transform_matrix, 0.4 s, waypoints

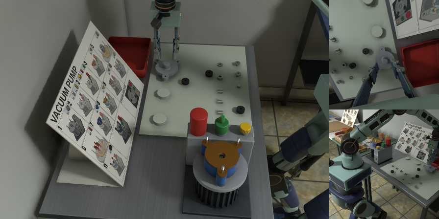R 526 -356 103, 0 1 -100, 98 -18 -1, 42. Base. Camera 602 641 873, -4 -68 -73, -100 9 -2
matrix: 0.181 0.984 -0.004 0.526 0.984 -0.181 0.009 -0.356 0.008 -0.006 -1.000 0.103; gripper: 0.042
base: 0.000 0.000 0.000

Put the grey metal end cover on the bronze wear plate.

matrix: 0.181 0.983 0.002 0.527 0.983 -0.181 0.002 -0.358 0.002 0.002 -1.000 0.055; gripper: 0.040
